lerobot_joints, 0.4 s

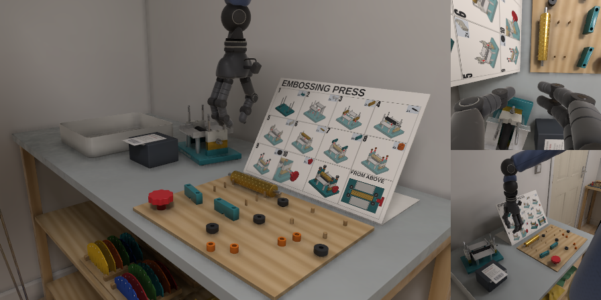R joints 88 34 -112 98 -68 -5 -30, 752 -177 166, -1 0 -100, -100 -5 0, 42, tips 0 -32 175, 15 32 177, -15 33 177. Torso joints 918. Base. Camera 107 -975 389, 58 76 -29, 79 -61 0
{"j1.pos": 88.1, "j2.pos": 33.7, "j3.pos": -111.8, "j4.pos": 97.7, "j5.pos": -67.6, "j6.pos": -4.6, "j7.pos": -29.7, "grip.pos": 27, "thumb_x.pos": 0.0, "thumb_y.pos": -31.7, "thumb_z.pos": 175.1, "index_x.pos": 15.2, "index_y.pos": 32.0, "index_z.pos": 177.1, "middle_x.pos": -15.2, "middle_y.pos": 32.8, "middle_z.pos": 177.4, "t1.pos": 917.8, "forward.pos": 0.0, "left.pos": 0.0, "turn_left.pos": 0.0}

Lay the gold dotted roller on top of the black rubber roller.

{"j1.pos": 87.4, "j2.pos": 41.8, "j3.pos": -114.8, "j4.pos": 100.6, "j5.pos": -64.5, "j6.pos": -6.5, "j7.pos": -36.3, "grip.pos": 30, "thumb_x.pos": 0.0, "thumb_y.pos": -34.9, "thumb_z.pos": 176.9, "index_x.pos": 15.2, "index_y.pos": 33.4, "index_z.pos": 178.0, "middle_x.pos": -15.2, "middle_y.pos": 34.4, "middle_z.pos": 178.3, "t1.pos": 920.6, "forward.pos": 0.0, "left.pos": 0.0, "turn_left.pos": 0.0}
